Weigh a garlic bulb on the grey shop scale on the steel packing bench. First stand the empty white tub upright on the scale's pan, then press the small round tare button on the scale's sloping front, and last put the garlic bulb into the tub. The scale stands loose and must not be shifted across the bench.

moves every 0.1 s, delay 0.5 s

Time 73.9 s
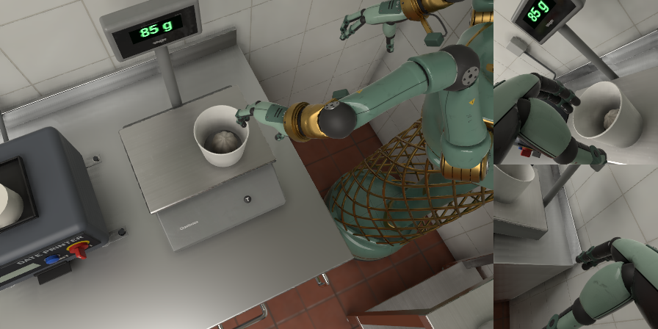C569 R565671384500600500406500535081t513490603i518589604m503590605e621631421 L511676337486599507589515457058t513496605i518425605m503426605e586635343

done
